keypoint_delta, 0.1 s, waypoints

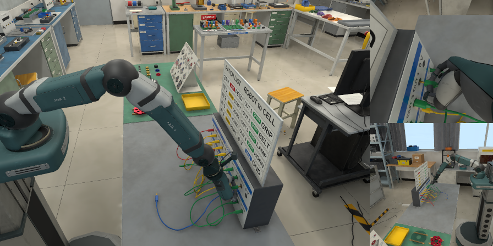R 199 735 597, 55 62 56, 7 63 -77, 2, tips 17 34 107, 20 57 108, 6 45 62. Base. Camera 889, 1 58 81, 100 -1 0

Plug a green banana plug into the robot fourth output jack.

R507492500491512497488507504t503515492i501486491m500500500 B500500500
